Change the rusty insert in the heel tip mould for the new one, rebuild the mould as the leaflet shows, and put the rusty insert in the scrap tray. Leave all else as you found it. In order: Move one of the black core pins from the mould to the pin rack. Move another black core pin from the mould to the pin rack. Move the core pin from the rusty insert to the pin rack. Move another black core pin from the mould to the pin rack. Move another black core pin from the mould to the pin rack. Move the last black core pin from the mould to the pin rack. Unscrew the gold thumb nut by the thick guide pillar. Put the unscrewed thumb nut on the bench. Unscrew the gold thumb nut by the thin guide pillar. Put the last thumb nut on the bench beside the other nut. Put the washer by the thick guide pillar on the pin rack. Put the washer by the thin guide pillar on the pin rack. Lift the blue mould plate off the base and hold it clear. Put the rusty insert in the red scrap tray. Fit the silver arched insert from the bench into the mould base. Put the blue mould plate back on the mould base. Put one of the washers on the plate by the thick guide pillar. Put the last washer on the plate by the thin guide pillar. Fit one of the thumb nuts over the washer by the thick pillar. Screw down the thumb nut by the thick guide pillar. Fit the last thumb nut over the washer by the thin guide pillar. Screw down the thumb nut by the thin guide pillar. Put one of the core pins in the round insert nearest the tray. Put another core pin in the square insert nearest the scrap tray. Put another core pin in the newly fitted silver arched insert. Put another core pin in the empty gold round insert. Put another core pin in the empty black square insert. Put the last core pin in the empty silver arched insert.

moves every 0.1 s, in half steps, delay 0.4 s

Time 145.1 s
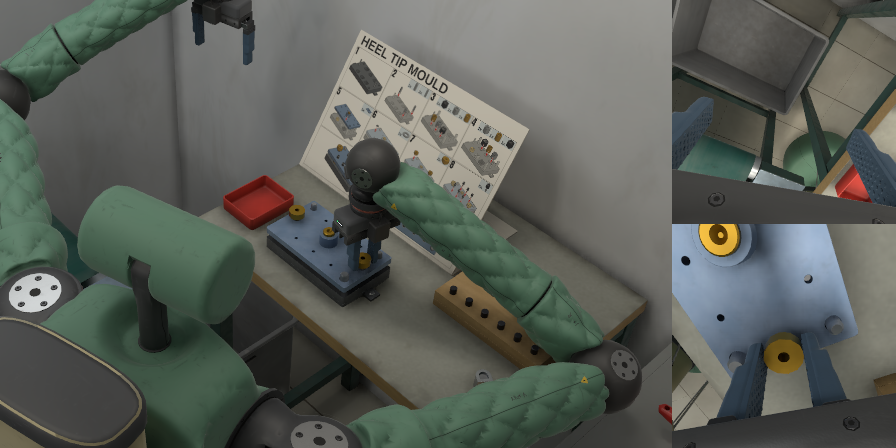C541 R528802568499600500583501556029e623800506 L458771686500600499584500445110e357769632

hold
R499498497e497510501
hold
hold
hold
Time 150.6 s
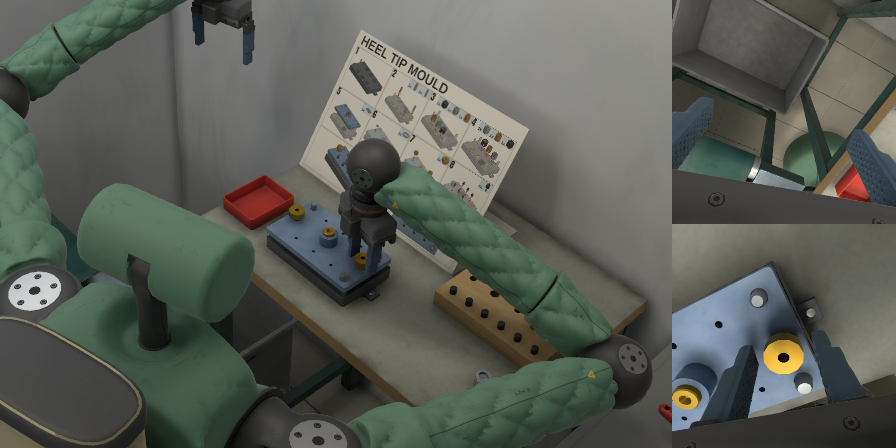C541 R528802568500600500546500411045e625793504 L458771686500600499584500445110e357768632

R499498497500562500500
R499496497500562500500
R501496498500564500500
R501496498500562500500
R501498498500562500500
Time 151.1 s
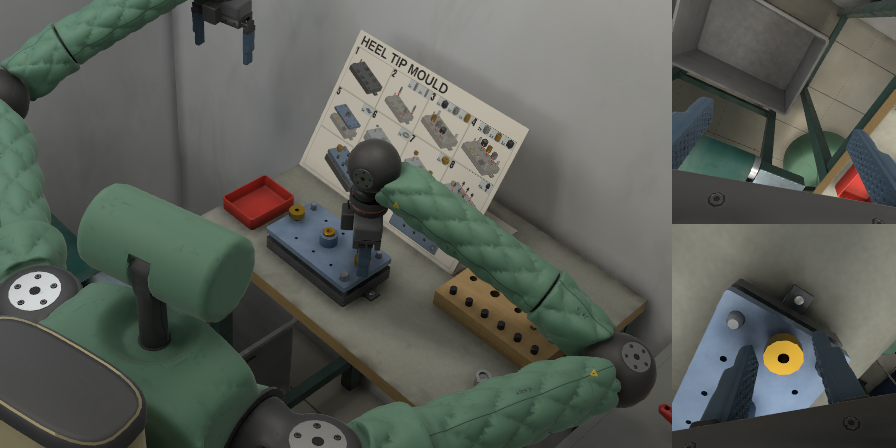C541 R528802568500600500485500401045e626791502 L458771686500600499584500445110e357768632

R501498498500562500500
R501498498500564500500
R502498496500552500500
R500498496500526500500
R499496497
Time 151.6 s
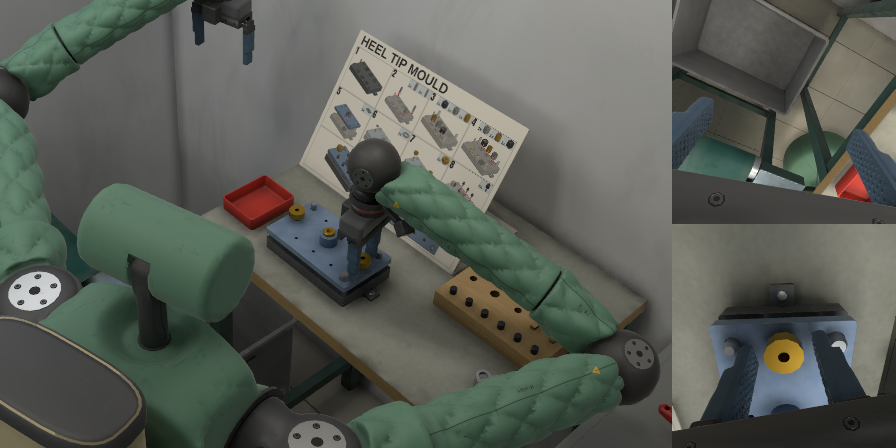C541 R528802568500600500433499426045e626789502 L458771686500600499584500445110e357768632

hold
hold
hold
hold
hold
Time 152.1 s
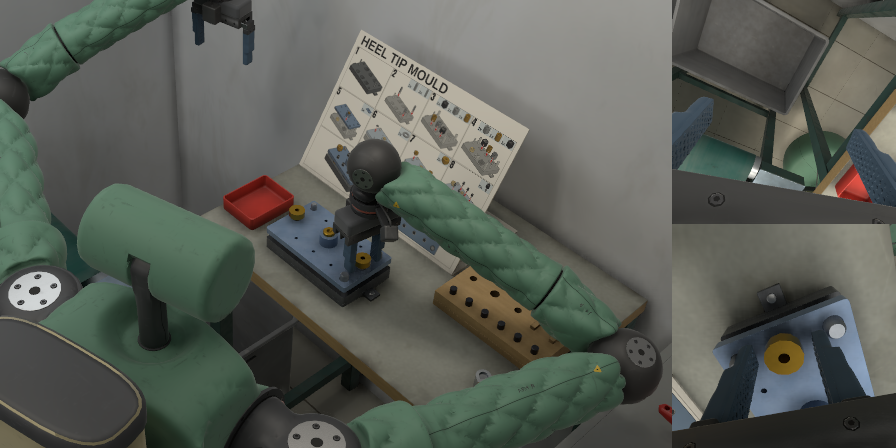C541 R529802568500600499417499444045e627788501 L458771686500600499584500445110e357768632

R500498496500500500496
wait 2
R501496498502500501496
hold
R501498498500500500496
R499498497
R499498497500500500496
hold
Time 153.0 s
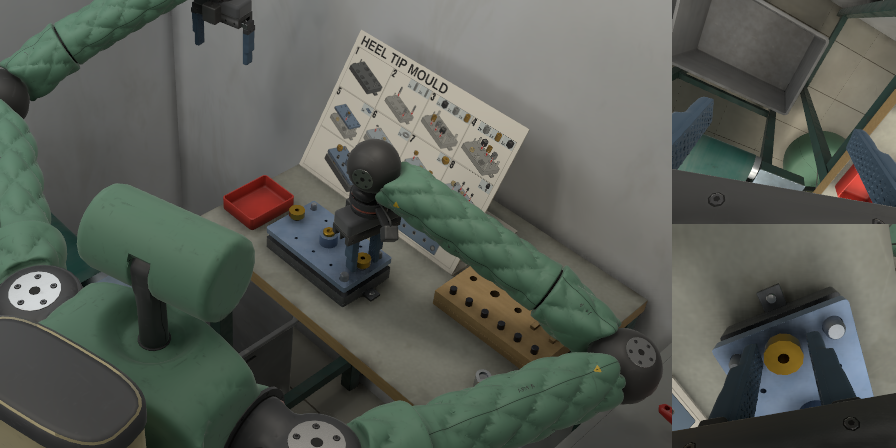C541 R529802568499600500417499444037e627788501 L458771686500600499584500445110e357768632

R499498497500500500496
hold
R499498497500500500496
hold
R501498498500500500505
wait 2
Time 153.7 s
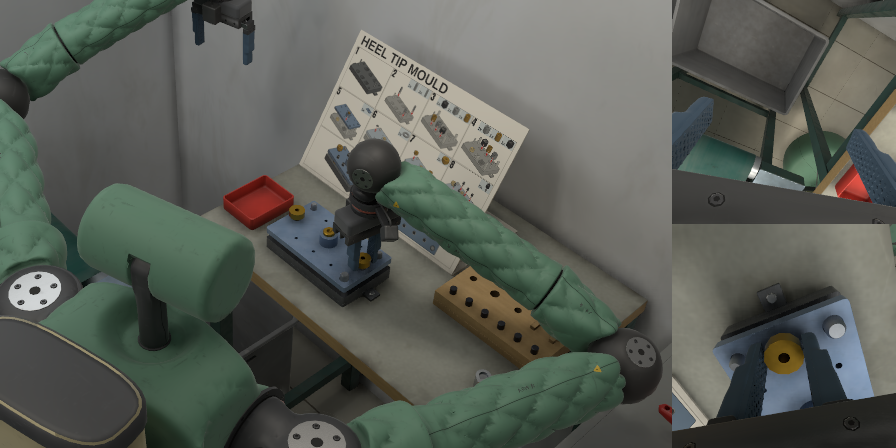C541 R529802568500600499417499444029e627788501 L458771686500600499584500445110e357768632

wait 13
R501498498502486501500
R501496498503454499500
R499496497501430498500
R499496497500420500500
R500498496502418501500
R502498496502418501500
R502498496500418500500
R500496496500418500500
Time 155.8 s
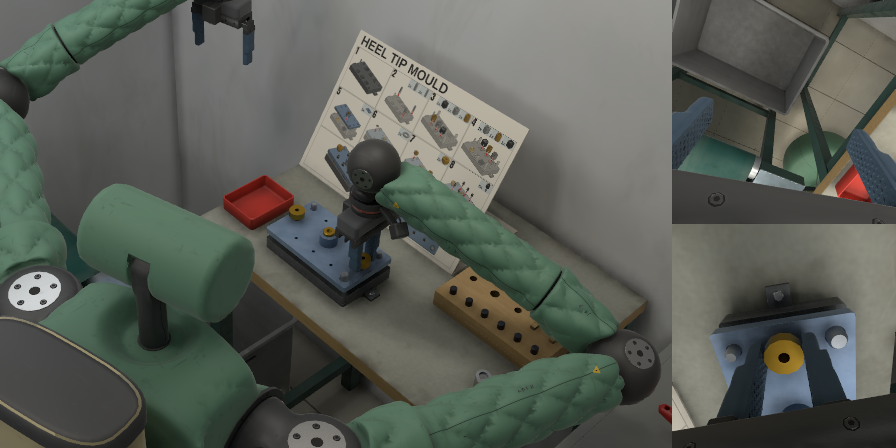C541 R528802568500600500437500422029e626789502 L458771686500600499584500445110e357768632

R500496496500420500500
R500496496500420500500
R501496498502418501500
R501496498502420501500
R501498498502420501500
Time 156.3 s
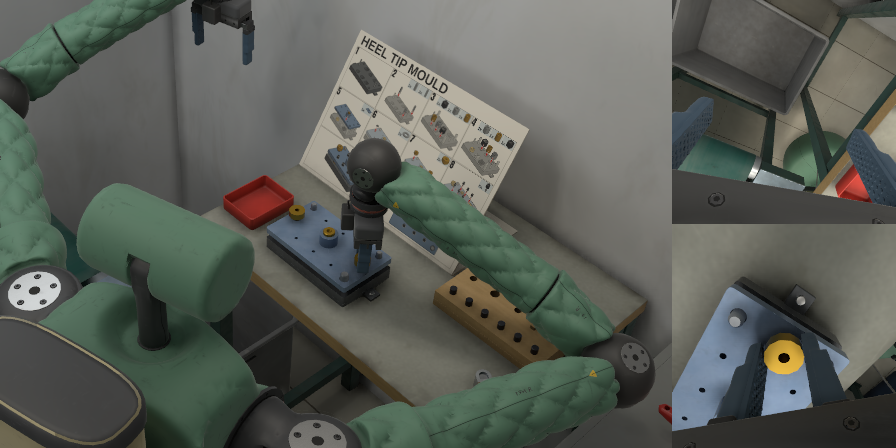C541 R528802568500600500508500400029e625793503 L458771686500600499584500445110e357768632

R501498498501420498500
R501498498501418498500
R501498498502418501500
R501498498502420501500
R502496496500420500500
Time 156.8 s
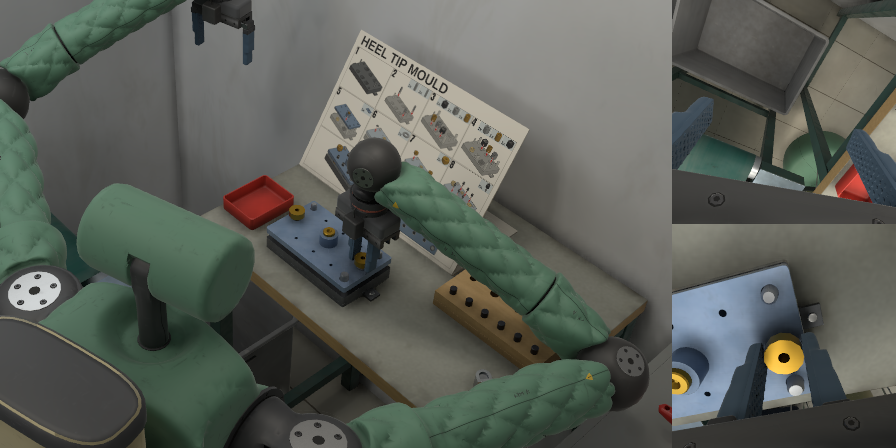C541 R528802568499600500573501431029e624796504 L458771686500600499584500445110e357768632

R502496496500420500500
R499496497502420501500
R499496497502420501500
R499496497502434501500
R499496497500466500500
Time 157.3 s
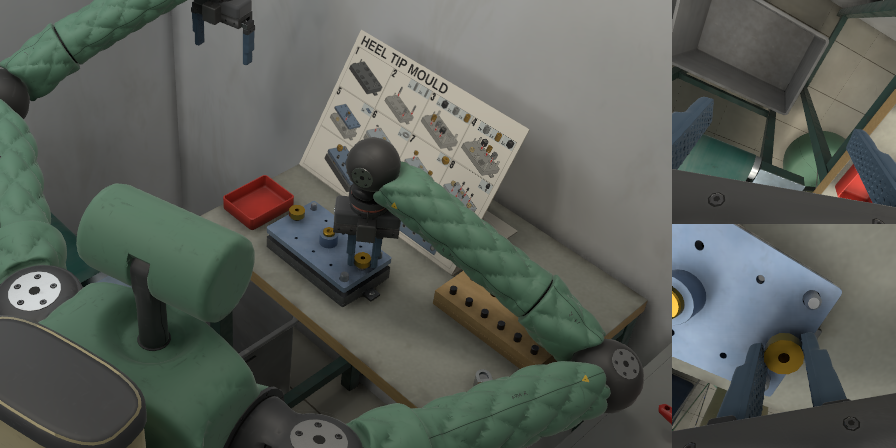C541 R528802568499600500600501507029e623799506 L458771686500600499584500445110e357768632

R499496497500490500500
hold
hold
hold
Re502498496
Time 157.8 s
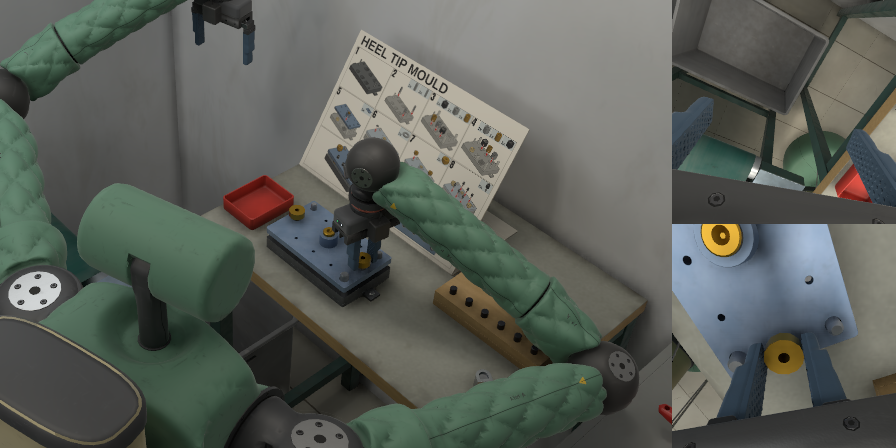C541 R528802568499600500583501556029e622801506 L458771686500600499584500445110e357768632

R500496496
R499498497
hold
hold
hold
hold
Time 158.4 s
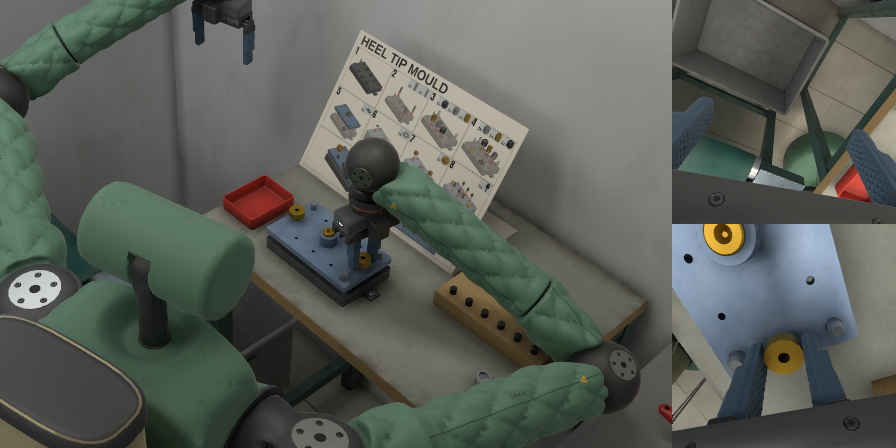C541 R528802568499600500583501556029e622800506 L458771686500600499584500445110e357768632

hold
hold
hold
hold
R500498496
hold
hold
hold
hold
R501496498
hold
hold
R501498498500500500516
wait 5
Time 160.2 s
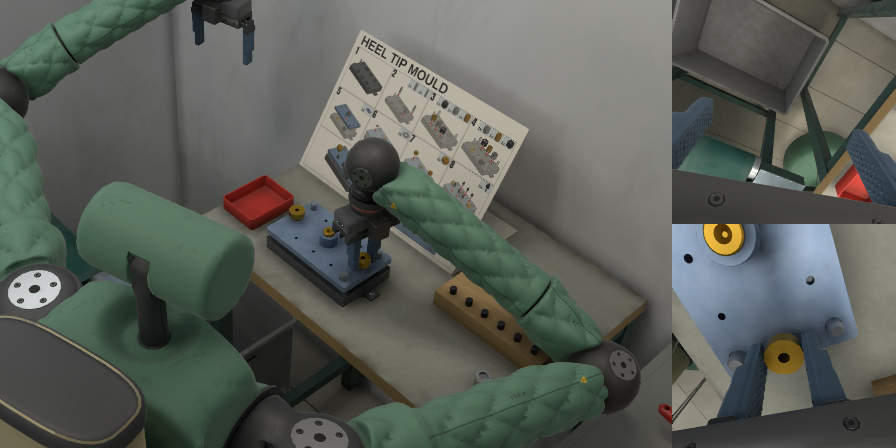C541 R528802568499600500583501556040e622800506 L458771686500600499584500445110e357768632

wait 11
R500498496500508500500
R500498496500530500500
R499496497500552500500
R499496497500562500500
R501498498500562500500
R502498496500564500500
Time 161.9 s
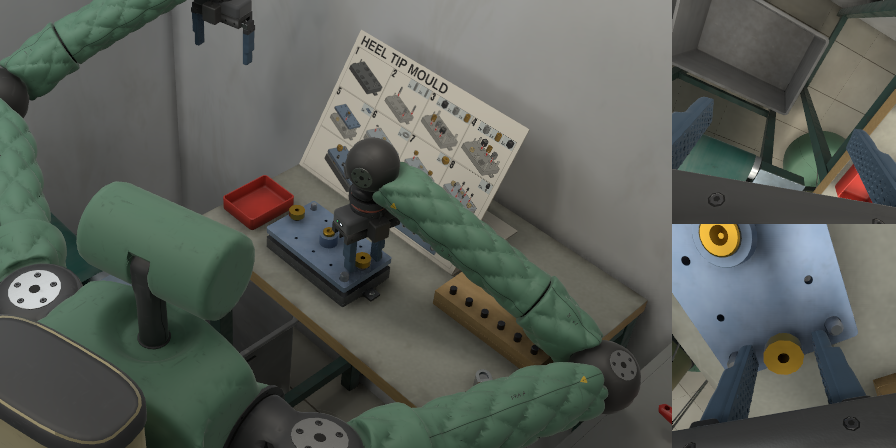C541 R528802568499600500588501548045e623800506 L458771686500600499584500445110e357768632

R502498496500562500500
R500496496500562500500
R499496497500562500500
R501496498500564500500
R501498498500564500500
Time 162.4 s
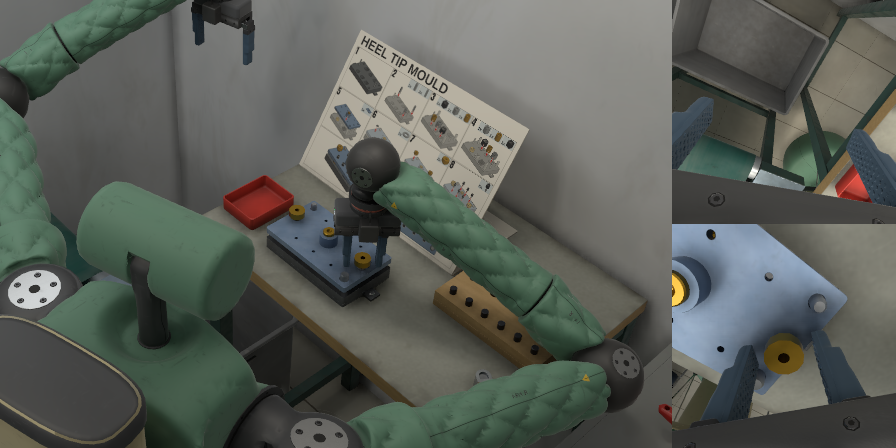C541 R528802568499600500600501492045e623798505 L458771686500600499584500445110e357768632

R501498498502562501500
R501498498502562501500
R499498497500564500500
R499498497499562502500
R499496497499562502500
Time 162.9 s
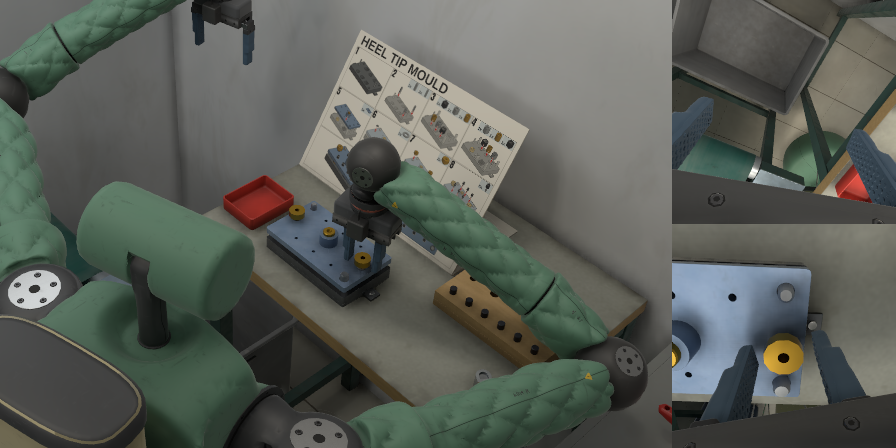C541 R528802568500600501579501439045e624796504 L458771686500600499584500445110e357768632

R499496497500562500500
R499498497500562500500
R499498497500562500500
R502496496500562500500
R502496496500562500500
